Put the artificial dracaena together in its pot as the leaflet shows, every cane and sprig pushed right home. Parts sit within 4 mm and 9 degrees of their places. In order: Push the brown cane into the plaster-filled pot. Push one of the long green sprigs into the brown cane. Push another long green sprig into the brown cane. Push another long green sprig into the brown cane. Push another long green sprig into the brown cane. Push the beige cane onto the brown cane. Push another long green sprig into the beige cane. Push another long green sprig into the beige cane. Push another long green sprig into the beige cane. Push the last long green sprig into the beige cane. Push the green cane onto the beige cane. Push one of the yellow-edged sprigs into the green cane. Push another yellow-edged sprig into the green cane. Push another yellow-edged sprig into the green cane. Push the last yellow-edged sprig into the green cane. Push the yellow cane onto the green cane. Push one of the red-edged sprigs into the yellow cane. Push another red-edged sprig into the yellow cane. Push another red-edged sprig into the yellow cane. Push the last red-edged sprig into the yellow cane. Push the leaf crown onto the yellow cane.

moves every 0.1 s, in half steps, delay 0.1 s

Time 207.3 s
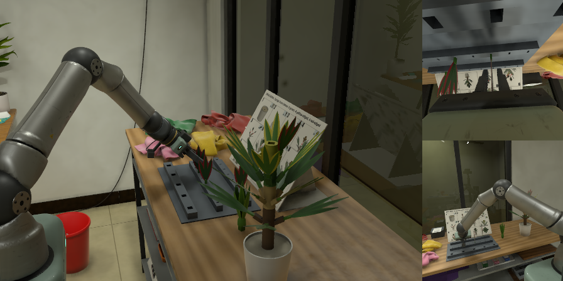C522 R489657605568571520472500596020e418557531

hold
hold
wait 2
R499490502
R499476502
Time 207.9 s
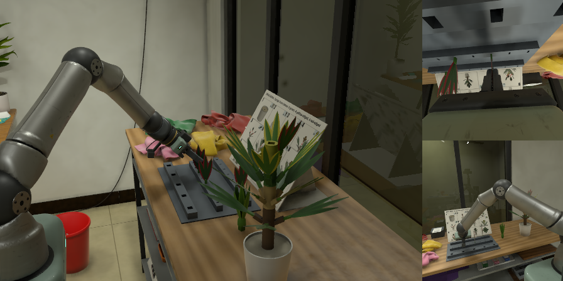C522 R489657605568571520472500596002e418557531

R500460500
R502448496500502500500e507474477
R504432487496508498500e505470471
R510420476493512496500
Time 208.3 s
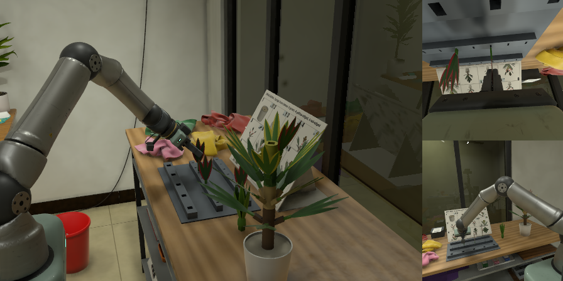C522 R489649605568571519472500596002e418553527

R513414460491514496500
R517414444491516496500
R520416432492518498500
R524420425492520498500
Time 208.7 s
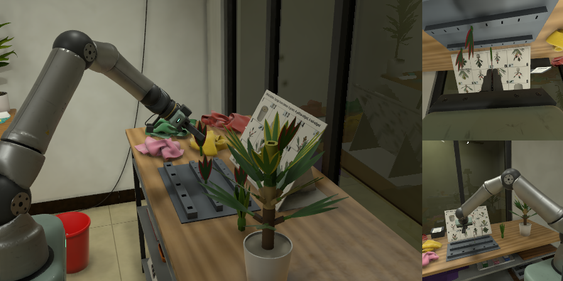C522 R492630596572569509482506598002e417544520

R524428420492522498500
R523432418491522500500
R525434414493520501500
R526436412493520501500
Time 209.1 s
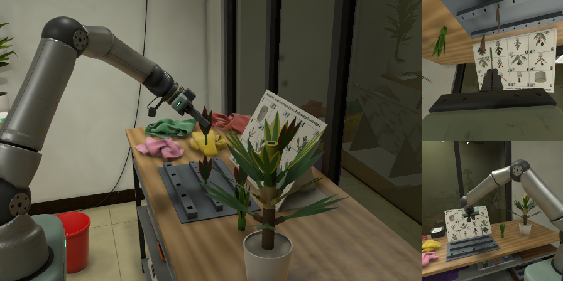C522 R497614579572569493498512599002e416536510

R525438410493522501500
R527442410493522501500
R527444409493522501500
R527446409493522501500
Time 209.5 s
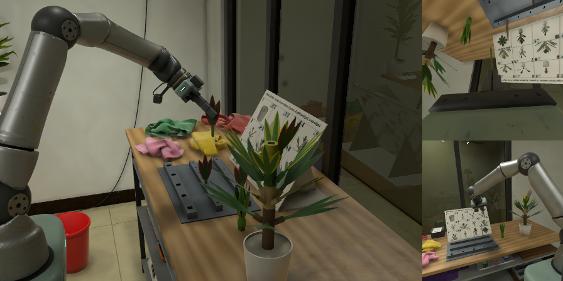C522 R503600559570569479513517598002e415530500

R527446409492524503500
R528448407492524503500
R528450407494524504500
R529452405494524504500
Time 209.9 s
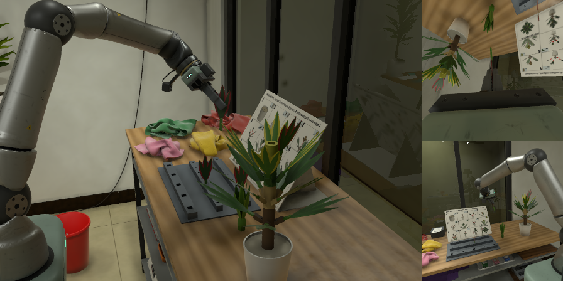C522 R509588538563568463529523593002e415526493

R531454406494524504500
R534456405494524504500
R535456406494524504500
R537460407494526504500
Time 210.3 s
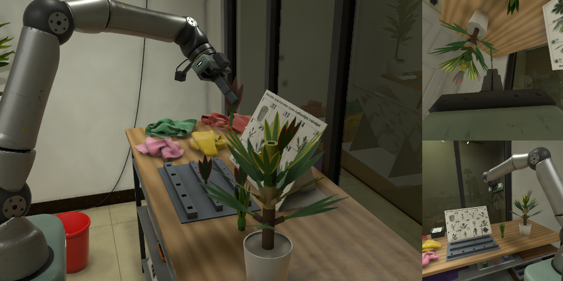C522 R516577517553568450545527585002e417525488

R539464408494526504500
R542468407494528504500
R546472407494528504500
R553478410493528505500
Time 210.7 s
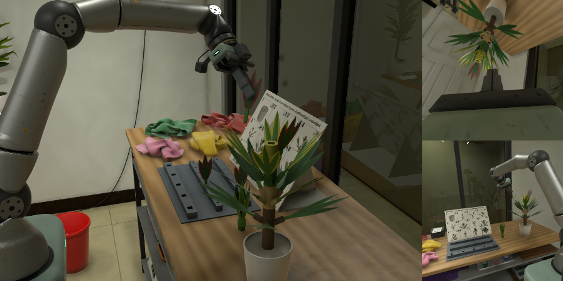C522 R524569497540567437560532573002e424527487

R557488417495530506500
R560500425496530504500
R554514440496526503500
R545526460498520499500
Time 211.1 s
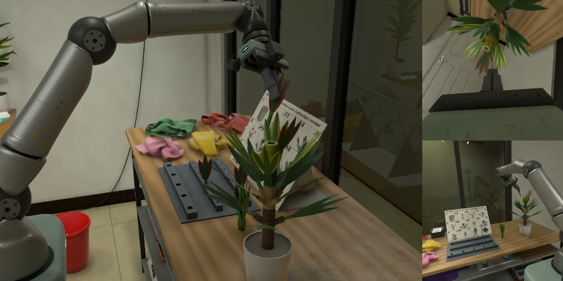C522 R537566478521566428573538556002e440537489

R524530478499512497500
R505528489
R496520494501502498500
R497514496
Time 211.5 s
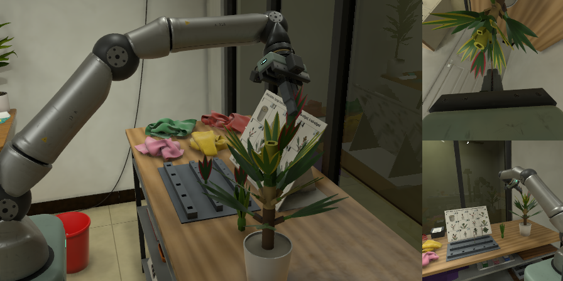C522 R543572472514565426579538548002e449543489

hold
hold
hold
hold
R497502501
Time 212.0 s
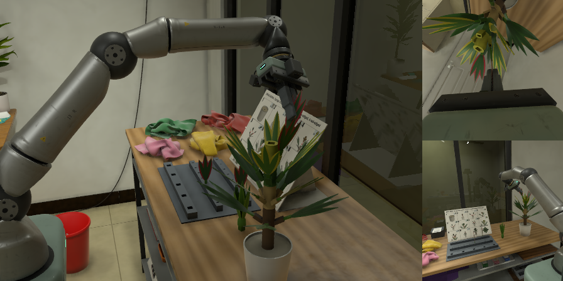C522 R542574471514566426579537548002e448543489

R496506500
R496508498
R496508498
R496508498
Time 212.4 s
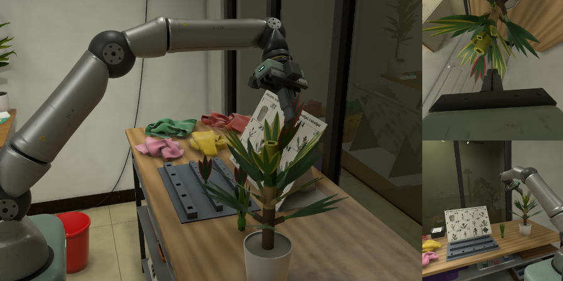C522 R542576471514566426579537548002e447542489

R496510498
R496510498
R496508498
R496508498
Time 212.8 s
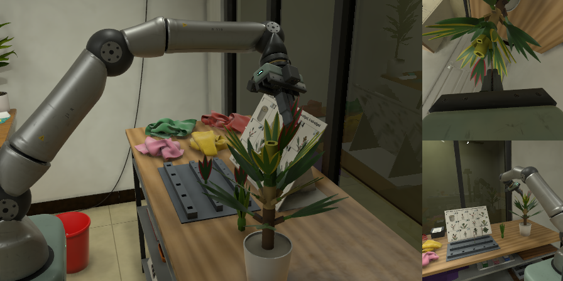C522 R541578471514566426579537548002e446541489

R498510499
R496510498
R497510496
R496506498
